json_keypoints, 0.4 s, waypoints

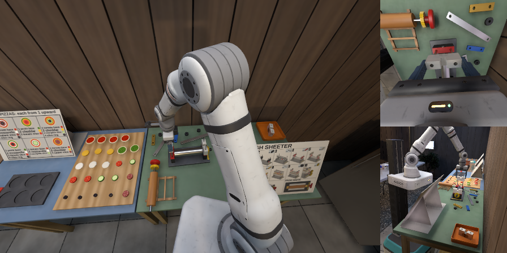R 403 355 174, 0 0 -100, 95 32 0, 83. Base. Camera 0 166 810, 64 13 -76, 20 -98 0
{"arm": {"points": [402.7, 354.6, 294.3, 354.0, 338.6, 174.2, 451.7, 371.4, 174.4]}, "base": [0.0, 0.0, 0.000]}

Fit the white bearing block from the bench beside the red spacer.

{"arm": {"points": [402.2, 353.9, 285.1, 358.0, 339.4, 165.0, 446.9, 369.2, 165.2]}, "base": [0.1, 0.0, 0.000]}
